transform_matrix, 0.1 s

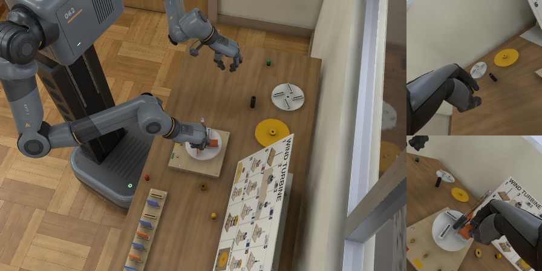R 506 -40 130, 8 8 -99, 83 55 11, 0, tips 17 39 123, 24 54 124, 6 53 124, -14 42 57. L 434 260 156, 3 2 -100, -88 -47 -3, 14, tips 17 -32 123, 25 -62 124, 6 -63 124, -13 -40 67. Base. Camera 904 -566 1337, -29 40 -87, 84 55 -2
right matrix: -0.553 0.829 0.082 0.506 0.833 0.548 0.080 -0.040 0.021 0.113 -0.993 0.130; gripper: 0.000; thumb: 0.017 0.039 0.123; index: 0.024 0.054 0.124; middle: 0.006 0.053 0.124; ring: -0.014 0.042 0.057
left matrix: 0.467 -0.884 0.025 0.434 -0.884 -0.466 0.016 0.260 -0.003 -0.030 -1.000 0.156; gripper: 0.014; thumb: 0.017 -0.032 0.123; index: 0.025 -0.062 0.124; middle: 0.006 -0.063 0.124; ring: -0.013 -0.040 0.067
base: 0.000 0.000 0.000

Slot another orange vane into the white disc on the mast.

right matrix: -0.554 0.829 0.082 0.507 0.832 0.548 0.080 -0.039 0.021 0.113 -0.993 0.128; thumb: 0.021 0.069 0.108; index: 0.023 0.037 0.117; middle: 0.006 0.038 0.116; ring: -0.013 0.042 0.058
left gripper: 0.015; thumb: 0.017 -0.031 0.124; index: 0.025 -0.062 0.125
